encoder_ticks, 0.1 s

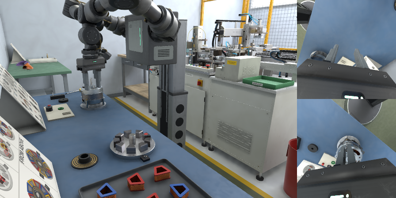R joints 110 2 -106 125 -66 8 160, 361 -34 156, 0 0 -100, -79 61 0, 8. L joints 114 40 -114 126 -73 9 110, 441 269 174, 1 0 -100, 89 46 1, 50. Torso joints 794. Base. Camera 596 1175 390, -40 -87 -30, -91 42 -1
3298,2069,843,3475,1296,2135,3871,8,3344,2505,747,3479,1222,2151,3304,50,794,0,0,2048

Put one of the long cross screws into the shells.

3286,2067,835,3471,1296,2122,3866,0,3344,2505,747,3478,1222,2151,3303,50,794,0,0,2048
